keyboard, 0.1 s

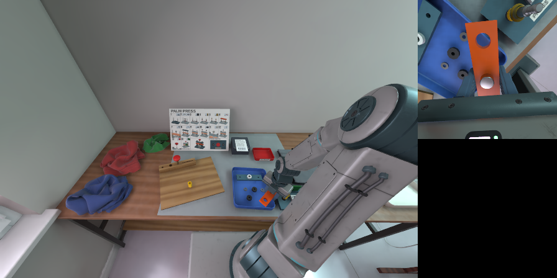R 299 653 322, -1 100 0, 66 0 -75, 36. Base. Head 0 42. Camera 1553, 0 67 74, 100 0 0

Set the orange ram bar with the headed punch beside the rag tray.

> d1 f15 x36
